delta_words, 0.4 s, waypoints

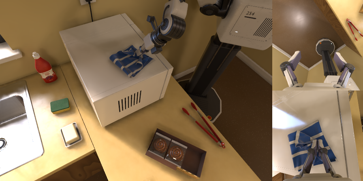R 38 538 563, -47 83 29, 85 32 42, 3. L 767 444 275, 0 100 0, -96 0 27, 96. Camera 844, 3 84 55, 100 -4 0

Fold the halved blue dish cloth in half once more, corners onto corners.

R right 4 away 3 ccw 2 tipright 1 open 17 L right 0 tipaway 0
